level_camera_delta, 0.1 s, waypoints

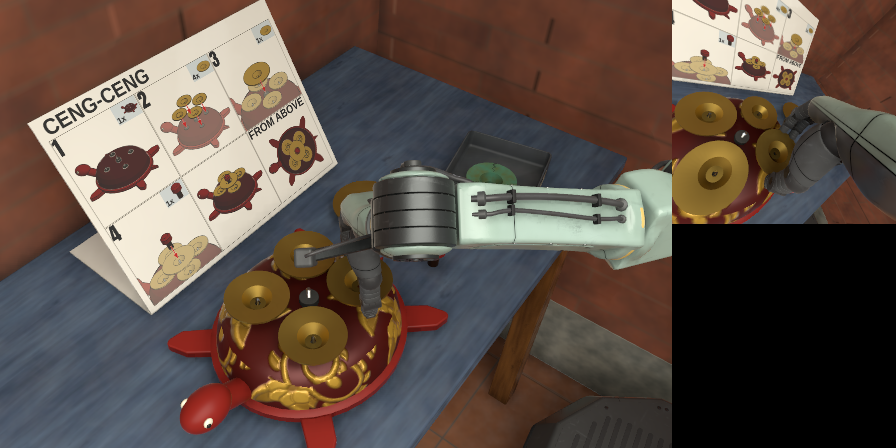R 35 625 525, 0 100 1, -11 -1 99, 74, tips 19 9 149, 31 103 150, 8 101 150, -14 52 67. Camera 741, 0 71 70, 100 0 0

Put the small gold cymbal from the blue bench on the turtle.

R500501500500500500486t501517499i499490500m500492499r500500500
